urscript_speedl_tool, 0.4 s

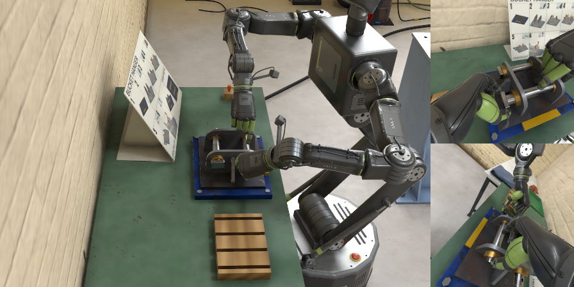R 139 1108 1490, 1 100 -2, 6 -2 -100, 41, tips 15 8 124, 15 85 126, 6 44 74, -10 40 66, -22 39 60. L 142 1134 1353, 4 82 58, 100 -7 4, 23, tips 14 -21 124, 14 -71 125, 7 -45 62, -10 -43 56, -22 -42 51. Base. Camera 2072, 2 61 79, 100 -3 0

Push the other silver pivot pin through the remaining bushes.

speedl(in_tool([0.000, 0.000, 0.000, 0.00, 0.00, 0.00]), a=5) # right
rq_move(147) # right
set_thumb([0.000, 0.000, 0.000]) # right
set_index([0.000, 0.000, 0.000]) # right
set_middle([0.000, 0.000, 0.000]) # right
set_ring([0.000, 0.000, 0.000]) # right
set_little([0.000, 0.000, 0.000]) # right
speedl(in_tool([0.021, 0.000, 0.015, 0.00, 0.00, 0.00]), a=5) # left
rq_move(234) # left
set_thumb([0.000, 0.000, 0.000]) # left
set_index([0.000, 0.000, 0.000]) # left
set_middle([0.000, 0.000, 0.000]) # left
set_ring([0.000, 0.000, 0.000]) # left
set_little([0.000, 0.000, 0.000]) # left
set_base([0.000, 0.000, 0.000])
